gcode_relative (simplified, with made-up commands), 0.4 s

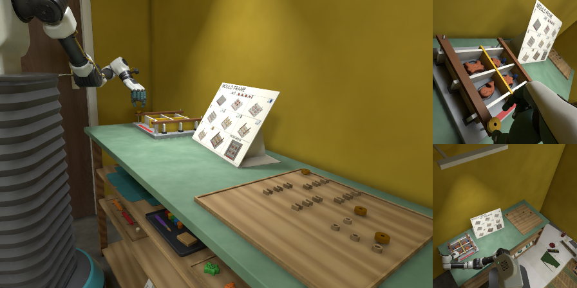R 508 -368 902, 0 -1 -100, -56 -83 1, 23, tips 16 21 124, 15 73 125, 6 44 74, -10 40 66, -22 39 59. Base. Camera -1021 -608 1126, 96 -11 -27, -10 -99 5

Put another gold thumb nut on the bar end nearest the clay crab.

G91 G1 X-8.7 Y-40.7 Z7.1 A0.0 B-0.1 C16.0 S22.6
